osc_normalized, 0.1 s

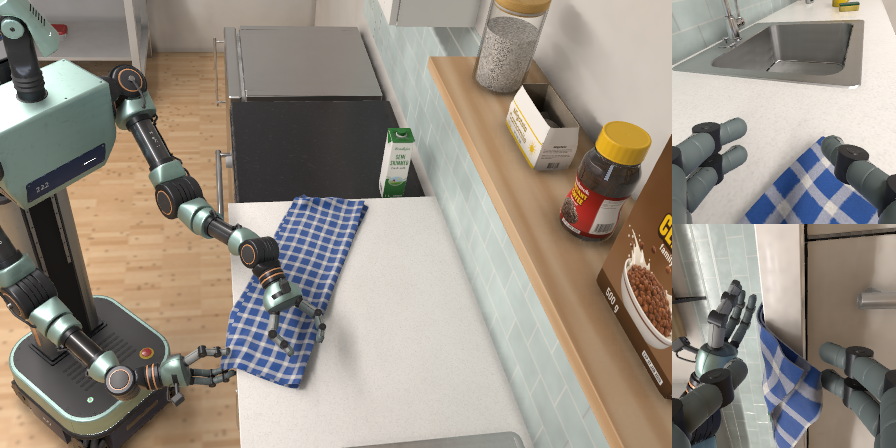R 698 -53 893, 65 75 14, 9 10 -99, 54, tips 0 -37 146, 12 34 147, -12 35 147. L 842 47 989, 86 -34 -37, -42 -89 -15, 56, tips 0 37 145, 12 -36 147, -12 -36 147. Camera 1348 -702 2194, -38 62 -68, 80 59 9

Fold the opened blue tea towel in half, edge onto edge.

[-0.004, 0.002, 0.009, -0.014, 0.013, 0.000, 0.28, 0.000, 0.009, 0.000, 0.000, -0.008, 0.000, 0.000, -0.008, 0.000, 0.000, 0.000, 0.000, 0.000, 0.000, 0.000, 0.11, 0.000, 0.000, 0.000, 0.000, 0.000, 0.000, 0.000, 0.000, 0.000]
